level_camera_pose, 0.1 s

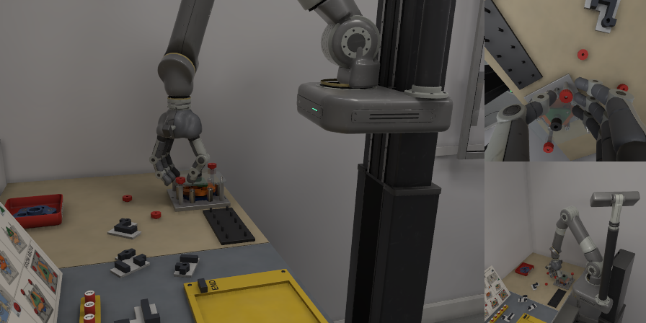R -155 371 1154, 0 100 0, -97 0 25, 32, tips 0 -28 175, 30 25 178, 0 26 178, -30 26 178. Base. Camera 467, 0 28 96, 100 -2 0
R461593539500600500403500525032t500500500i500500500m500500500r500500500 B500500500

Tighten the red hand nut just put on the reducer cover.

R461593539500600500403500476032
